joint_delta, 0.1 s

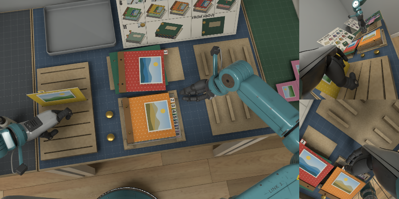R joints 106 75 -101 106 108 -68 124, 486 -294 71, 12 86 -49, -7 -49 -87, 9, tips 17 47 122, 21 71 125, 4 72 126. L joints 96 64 -100 136 49 -29 39, 432 93 82, 12 -32 -94, -57 75 -33, 27, tips 16 -18 107, 16 -77 107, 6 -43 74. Torso joints 206. Base. Camera 199 -143 979, 29 -4 -95, -14 -99 0

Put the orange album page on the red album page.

R490480498484500500473499t500500500i500500500m500500500 L500500500500500500500499t500501500i500500500m500500500
